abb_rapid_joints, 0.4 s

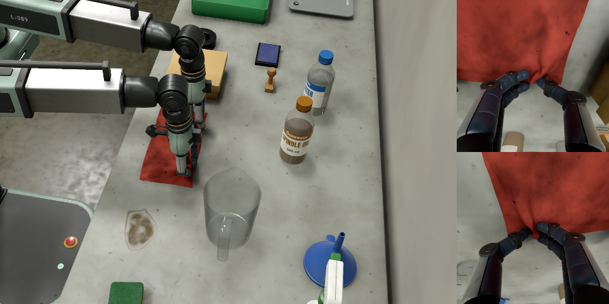R joints -11 90 165 0 -83 -80, 656 -57 19, 12 2 -99, 0 100 2, 11, tips 0 -15 145, 12 13 147, -12 14 147. L joints -6 90 155 2 -83 -85, 652 104 20, 12 -4 -99, 0 100 -4, 11, tips 0 15 145, 12 -13 147, -12 -13 146. Torso joints 653. Camera 824 -842 991, -6 66 -75, 99 16 6
T_ROB_R: MoveAbsJ [-10.6,89.9,165.3,0.0,-82.7,-79.6], vmax, fine, tool0;
T_ROB_R: g_MoveTo 11.3;
T_ROB_R: Set_thumb [0.0,-14.9,145.4];
T_ROB_R: Set_index [11.5,13.2,146.5];
T_ROB_R: Set_middle [-11.5,13.8,146.6];
T_ROB_L: MoveAbsJ [-5.6,90.0,155.4,1.8,-82.9,-84.6], vmax, fine, tool0;
T_ROB_L: g_MoveTo 10.8;
T_ROB_L: Set_thumb [0.0,14.7,145.3];
T_ROB_L: Set_index [11.5,-13.3,146.5];
T_ROB_L: Set_middle [-11.5,-13.0,146.5];
Set_torso [653.0];

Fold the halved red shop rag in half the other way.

T_ROB_R: MoveAbsJ [-10.2,90.0,164.9,0.0,-82.7,-79.9], vmax, fine, tool0;
T_ROB_R: g_MoveTo 14.2;
T_ROB_R: Set_thumb [0.0,-16.0,145.6];
T_ROB_R: Set_index [11.5,14.6,146.8];
T_ROB_R: Set_middle [-11.5,14.9,146.8];
T_ROB_L: MoveAbsJ [-5.2,90.0,155.2,1.8,-82.9,-84.9], vmax, fine, tool0;
T_ROB_L: g_MoveTo 15.0;
T_ROB_L: Set_thumb [0.0,16.2,145.6];
T_ROB_L: Set_index [11.5,-14.7,146.7];
T_ROB_L: Set_middle [-11.5,-14.8,146.8];
